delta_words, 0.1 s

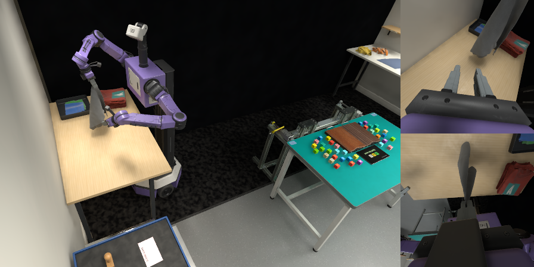R -631 987 1573, 21 97 15, -58 0 81, 2. L -516 1122 1362, -66 58 48, 58 -1 81, 34. Base. Camera 2219, 5 65 76, 100 -8 0

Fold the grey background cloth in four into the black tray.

R right 1 up 1 away 1 tipaway 1 cw 4 tipright 1 close 2 L left 3 down 20 away 14 tipaway 5 cw 6 tipleft 5
